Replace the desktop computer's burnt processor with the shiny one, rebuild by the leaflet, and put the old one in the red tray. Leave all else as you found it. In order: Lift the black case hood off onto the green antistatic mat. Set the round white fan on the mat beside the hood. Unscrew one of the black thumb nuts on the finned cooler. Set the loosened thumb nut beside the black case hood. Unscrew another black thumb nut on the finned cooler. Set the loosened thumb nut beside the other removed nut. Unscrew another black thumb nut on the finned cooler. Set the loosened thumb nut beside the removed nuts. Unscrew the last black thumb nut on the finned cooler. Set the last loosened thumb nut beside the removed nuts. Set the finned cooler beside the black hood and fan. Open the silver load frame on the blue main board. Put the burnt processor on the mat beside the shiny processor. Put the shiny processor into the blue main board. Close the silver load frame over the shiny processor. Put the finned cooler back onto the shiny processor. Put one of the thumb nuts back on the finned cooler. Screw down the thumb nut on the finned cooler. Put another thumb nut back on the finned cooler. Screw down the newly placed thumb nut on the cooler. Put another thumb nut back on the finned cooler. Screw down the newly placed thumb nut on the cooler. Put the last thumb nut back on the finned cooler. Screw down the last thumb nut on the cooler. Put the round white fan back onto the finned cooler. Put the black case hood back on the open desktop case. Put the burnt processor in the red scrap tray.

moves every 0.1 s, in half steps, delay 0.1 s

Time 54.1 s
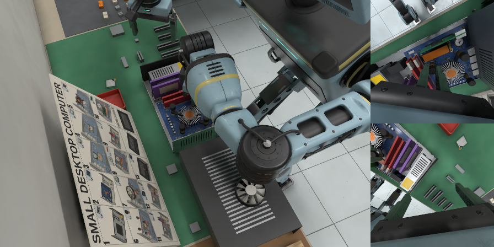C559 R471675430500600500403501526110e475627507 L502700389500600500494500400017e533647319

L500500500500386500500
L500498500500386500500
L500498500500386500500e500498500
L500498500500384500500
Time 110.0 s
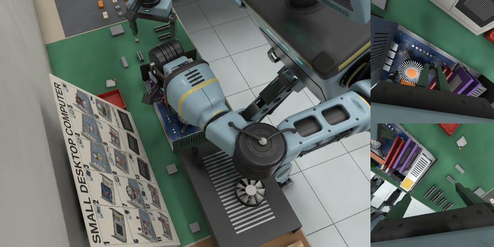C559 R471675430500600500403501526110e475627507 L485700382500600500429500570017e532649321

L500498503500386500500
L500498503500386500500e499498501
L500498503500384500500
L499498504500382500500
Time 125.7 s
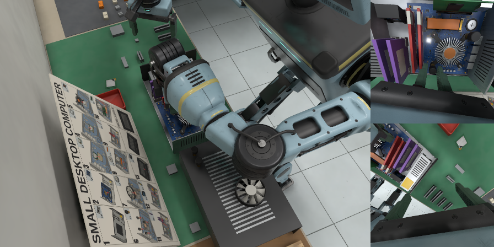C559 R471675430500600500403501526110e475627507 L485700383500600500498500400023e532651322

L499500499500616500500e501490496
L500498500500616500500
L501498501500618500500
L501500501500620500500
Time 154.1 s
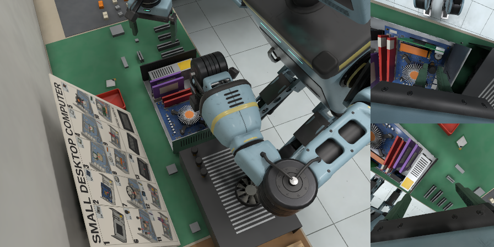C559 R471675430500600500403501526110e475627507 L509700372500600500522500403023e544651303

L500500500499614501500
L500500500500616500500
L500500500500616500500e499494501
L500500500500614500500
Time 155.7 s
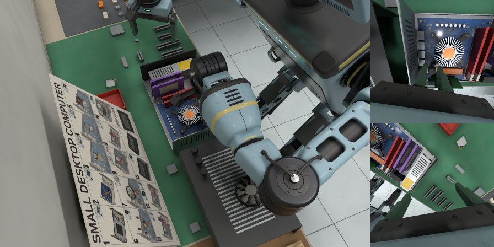C559 R471675430500600500403501526110e475627507 L509700372500600500504500600023e544649303

L500500500500618500500
L500500500500610500500
L500500500500568500500
L500500500500524500500
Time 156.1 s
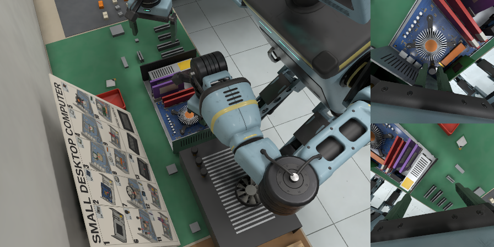C559 R471675430500600500403501526110e475627507 L509700372500600500570500572023e543649303

hold
hold
L500500500500490500491
L500500500500476500500e500494500
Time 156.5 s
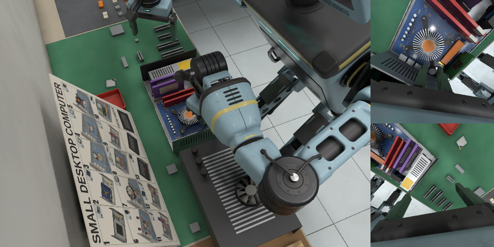C559 R471675430500600500403501526110e475627507 L509700372500600500569500572018e543649303

L500500500500440500500
L500500500500406500500
L500500500500388500496
L500500500500384500500e500498500
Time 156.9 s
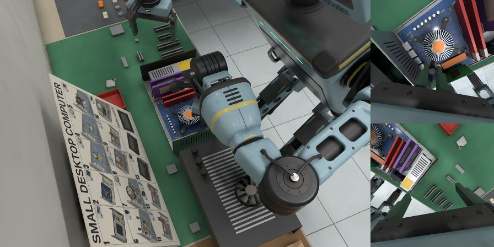C559 R471675430500600500403501526110e475627507 L509700372500600500516500599017e544650303

L500500500500384500500
L500500500500386500500
L500500500500386500500
L500500500500386500500e500498500
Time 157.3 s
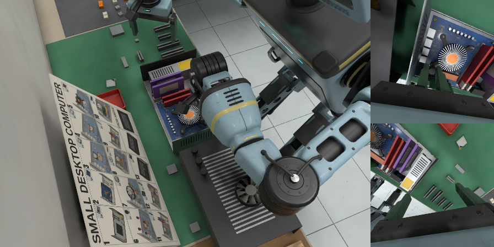C559 R471675430500600500403501526110e475627507 L509700372500600500436500577017e544650303

L500500500500384500500
L499500501500384500500
L499500501500384500500
L499500501500386500500e499498501
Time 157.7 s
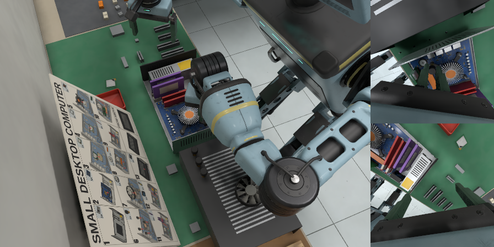C559 R471675430500600500403500526110e475627507 L509700372500600500400500502017e544650303

L499500501500384500500
L499500501500382500500
L499500501500382500500e499500501
L499500501500382500500
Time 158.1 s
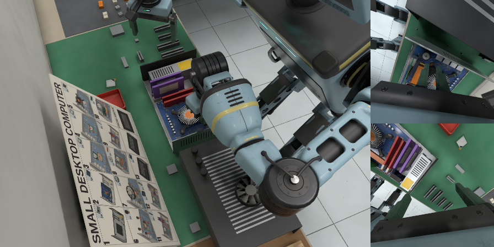C559 R471675430500600500403500526110e475627507 L509700372500600500434500425017e544650303

L499500501500384500500
L497500500500382500500
L497500500500382500500e500500500
L497500500500382500500
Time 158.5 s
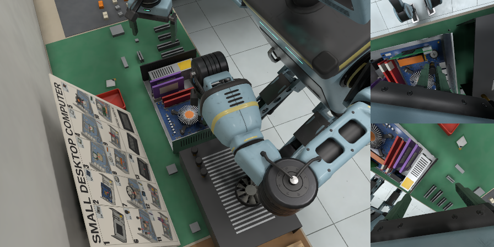C559 R471675430500600500403500526110e475627507 L509700372500600500514500401017e544651303

L497502500500384500500
L497502500500384500500e499502501
L497502500500384500500
L499502499500384500500
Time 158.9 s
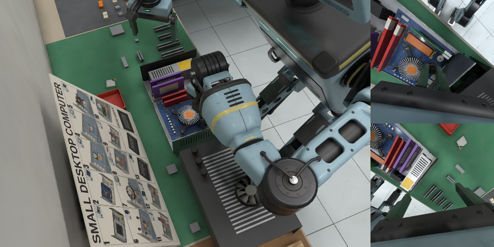C559 R471675430500600500403500526110e475627507 L509699372500600500578500438017e544651303

L499502499500394500500
L499502499500434500500e500498500
L499502499500474500500
hold
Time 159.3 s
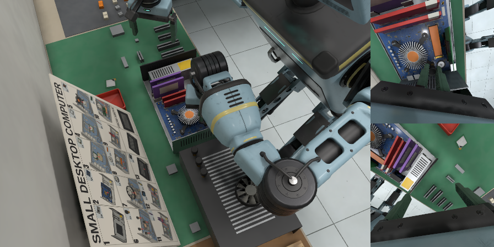C559 R471675430500600500403500526110e475627507 L509699372500600500600500495017e544652303

hold
L499502499500510500515
L499502499500526500506
L499502499500562500500
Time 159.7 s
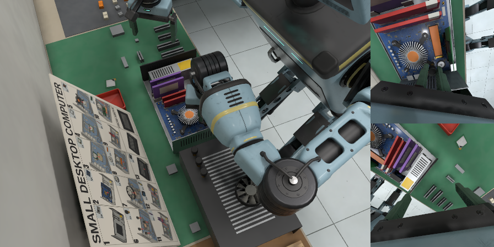C559 R471675430500600500403501526110e475627507 L509700372500600500599500487023e544652303

L500500500500596500500
L500500500500612500500
L500500500500616500500e500492500
L500500500500614500500
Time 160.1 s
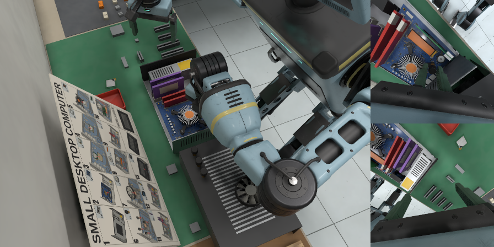C559 R471675430500600500403501526110e475627507 L509700372500600500562500422023e544652303

L500498500500616500500
L500500500500616500500
L500500500500618500500e499496501
L501500501500618500500
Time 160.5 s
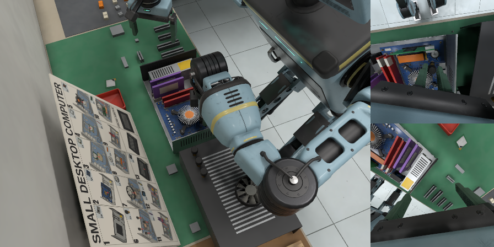C559 R471675430500600500403501526110e475627507 L509700372500600500481500402023e544651303

L501500501500618500500
L500500500500616500500e499494501
L499500499500616500500
L499500499500616500500
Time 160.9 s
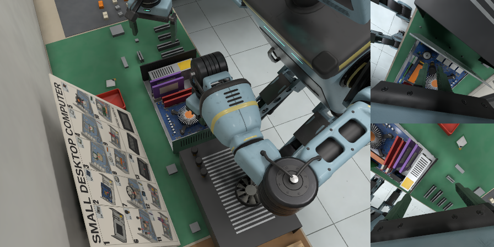C559 R471675430500600500403501526110e475627507 L509700372500600500413500451023e544650303

L500500500500614500500
L500500500500614500500e500492500
L500500500500614500500
L500500500500616500500
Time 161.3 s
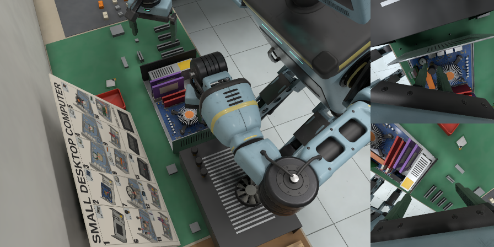C559 R471675430500600500403500526110e475627507 L509700372500600500405500532023e544649303

L500500500500616500500
L500500500500616500500e499496501
L500500500500614500500
L500500500500614500500
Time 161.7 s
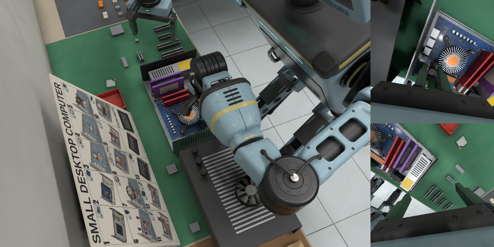C559 R471675430500600500403501526110e475627507 L509700372500600500463500593023e544649303

L500500500501616501500e501496499
L501502501501620501500
L500500500500618500500
L500500500500608500500
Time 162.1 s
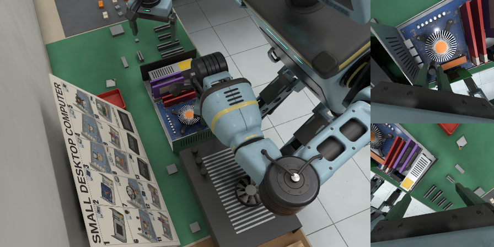C559 R471675430500600500403501526110e475627507 L509700372500600500547500588023e544649303

L500500500500566500500
L500500500500524500500
L500500500500504500500
hold
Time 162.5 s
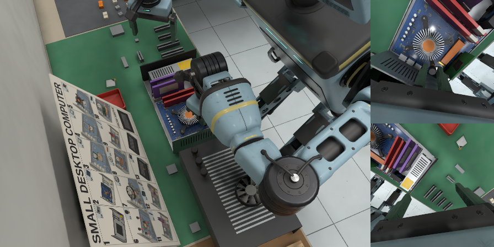C559 R471675430500600500403501526110e475627507 L509700372500600500571500571023e544649303

L500500500500498500491
L500500500500490500500
L500500500500476500500
L500498500500440500500e500494500
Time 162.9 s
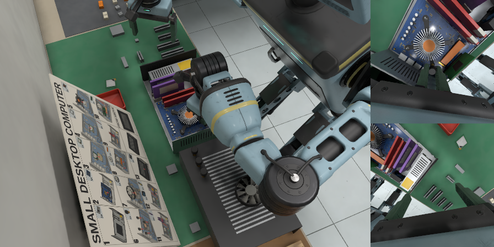C559 R471675430500600500403501526110e475627507 L509700372500600500565500576017e544650303

L500498500500404500500
L500498500500388500496
L500498500500384500500e499498501
L500498500500382500500
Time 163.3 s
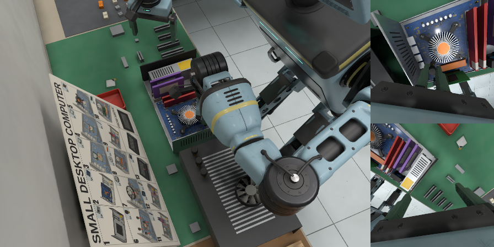C559 R471675430500600500403501526110e475627507 L509700372500600500493500600017e544649303

L500498500500382500500
L500498500500386500500
L500496500500386500500e500498500
L499498501500384500500
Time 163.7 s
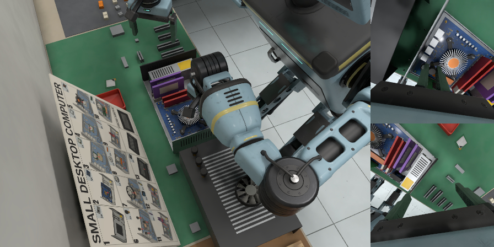C559 R471675430500600500403501526110e475627507 L509700372500600500420500560017e544650303

L499498501500380500500e499494501
L499498501500380500500
L499498501500384500500
L499498501500386500500
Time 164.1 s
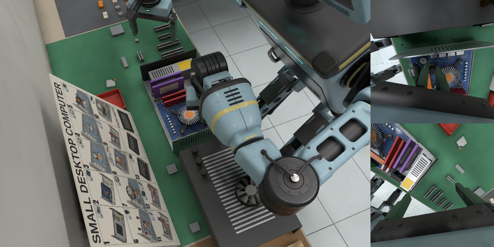C559 R471675430500600500403500526110e475627507 L509700372500600500403500477017e544650303

L499498501500386500500e499498501
L497498500500384500500
L497498500500384500500
L497496500500384500500
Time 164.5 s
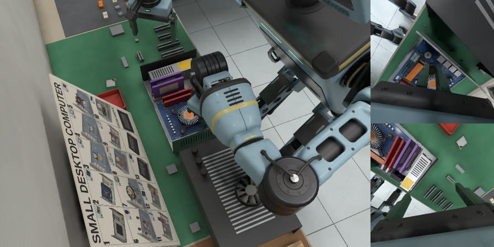C559 R471675430500600500403500526110e475627507 L509700372500600500453500412017e544650303

L497496500500384500500e500498500
L500498500500384500500
L499500499499384501500
L499500499500386500500e500500500
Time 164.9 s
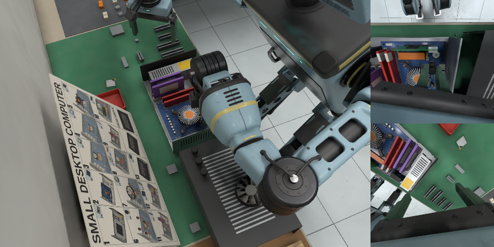C559 R471675430500600500403501526110e475627507 L509699372500600500536500407017e544651303

L499498499500386500500
L499498499499384501500
L500500500499384501500
L500500500499394501500e500500500
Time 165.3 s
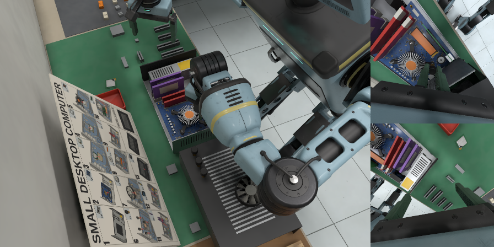C559 R471675430500600500403501526110e475627507 L509699372500600500594500466017e544651303

L500500500500434500500
L500500500500474500500
L500500500
hold
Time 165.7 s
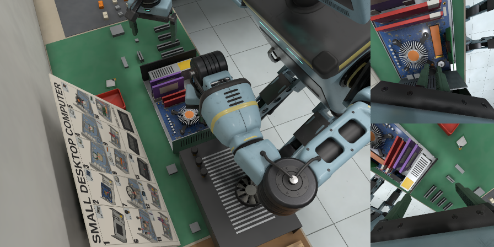C559 R471675430500600500403501526110e475627507 L509699372500600500600500495017e544651303

hold
L500494500
L500486500500502500500
L499474501500508500500
L499460501500518500500
L500434500500542500500
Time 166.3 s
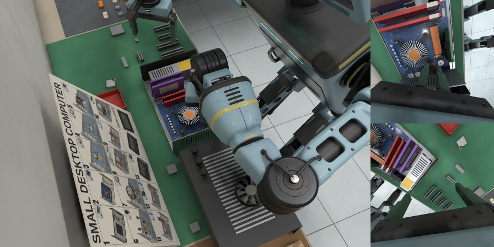C559 R471675430500600500403501526110e475627507 L509695372500600500600500490017e543648304

L500416494500566500500e503444497
L500420476500582500500e516434485
L499434453500592500500e530452470
L499458435501596499500e535484464
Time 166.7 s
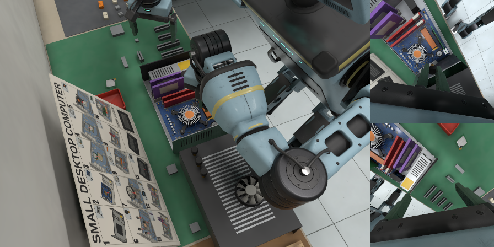C559 R471675430500600500403501526110e475628507 L509679369500600500582500443017e546637301

L499480424499594499500e539504460
L497492417500590500500
L500498414500590500500
L501500412500588500500
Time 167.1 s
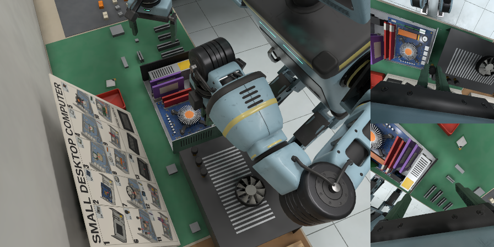C559 R471675430500600500403501526110e475627507 L509674352500600501528501404017e556639291

L504502409497590500500
L504504412497588500500
L503504413500588500500e549506469
L500508416500590500500e551500470
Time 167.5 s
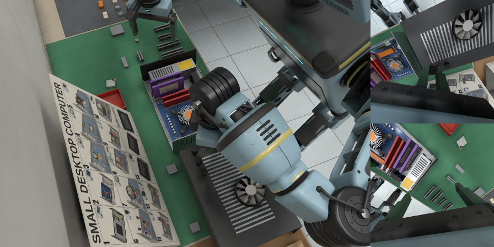C559 R471675430500600500403501526110e475627507 L509675333500600500464500407017e566643284

L498522425499590501500e550482475
L498538442499586501500e541484481
L500550470500572500500e523506489
L500554492500552500500
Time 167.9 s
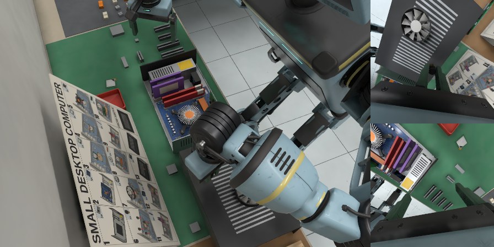C559 R471675430500600500403500526110e475627507 L509681319500600500416500446017e574641280

L500540500500528500500
L500520500499510501500
hold
hold
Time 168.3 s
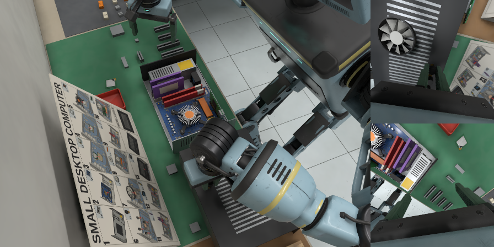C559 R471675430500600500403501526110e475627507 L509688318499600500407499463017e575644280

hold
L500502500501500499515
L500502500500500500509
L500502500
